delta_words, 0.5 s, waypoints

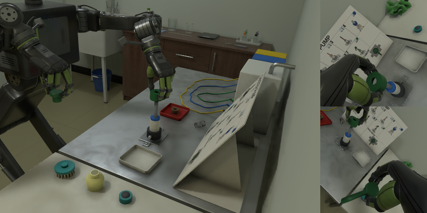R -276 338 716, -1 100 1, 98 1 -20, 31, tips 15 23 125, 24 68 126, 6 69 125, -10 43 56, -22 42 51. L 16 385 844, 0 100 0, -62 0 79, 37, tips 14 -20 124, 23 -73 125, 6 -71 125, -10 -43 56, -22 -42 51. Base. Camera 563, 3 46 89, 100 -7 0

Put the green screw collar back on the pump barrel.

R right 0 close 15t501519496i499492498m500491497r500500500l500500500 L right 1 down 32 near 2 tipaway 0 close 14t502477494i499512498m500510497r500500500l500500500 B500500500
